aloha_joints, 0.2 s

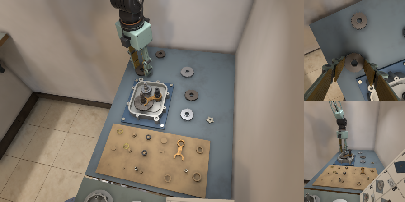R joints 18 50 98 0 32 13, 803 -252 32, 0 0 -100, -51 -86 0, 63. Torso joints 155. Camera 213 -510 733, 50 20 -84, 23 -97 -10
[0.315, 0.872, 1.713, -0.003, 0.558, 0.227, 0.36, 0.155]

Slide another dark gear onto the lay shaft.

[0.316, 0.851, 1.715, -0.003, 0.577, 0.226, 0.30, 0.155]
